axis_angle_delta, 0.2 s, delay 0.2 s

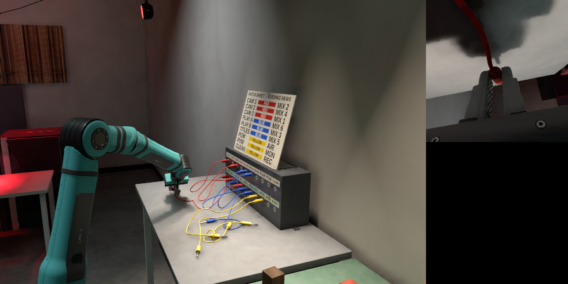R 438 685 40, -17 71 -68, -97 -22 1, 14. Camera 386 -944 604, 15 97 -20, 99 -16 -1

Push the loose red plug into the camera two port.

position: 5.2 -0.6 8.8; rotation: -0.01 -0.01 -1.00 22.7; gripper: 0.0
